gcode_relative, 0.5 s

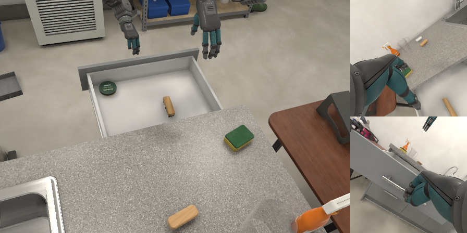R 52 -169 55, 43 1 -90, 90 1 43, 0, tips 15 43 123, 24 50 125, 5 49 125, -10 40 63. L 454 -72 419, 0 0 -100, -100 0 0, 96, tips 15 12 123, 21 -106 124, 4 -106 125, -13 -107 122. Base. Camera 1099 -484 1017, -52 30 -80, 35 93 12

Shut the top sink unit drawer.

T1 G91 G1 X4.9 Y2.0 Z-36.0 A-0.1 B0.0 C-0.5 S0.0
T1 M100 (thumb) -0.6 -4.4 1.8
T1 M100 (index) 0.3 2.2 1.0
T1 M100 (middle) 0.6 2.0 1.2
T1 M100 (ring) 0.0 1.1 -3.3
